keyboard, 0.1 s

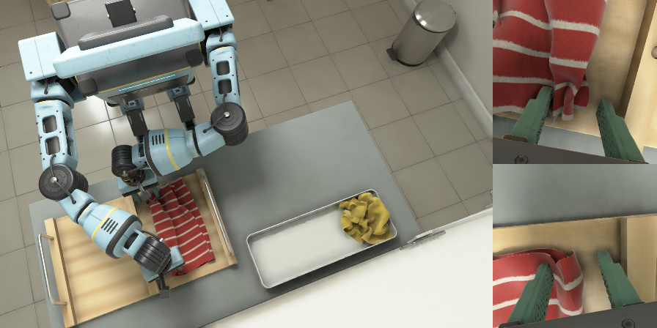R -183 1174 90, 8 99 -12, -88 1 -48, 48. L -271 1175 324, 13 97 -21, -94 5 -35, 48. Base. Camera 1205, 4 94 35, 100 -4 0

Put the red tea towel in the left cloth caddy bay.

R> d1 r12 L> d2 r10 j1
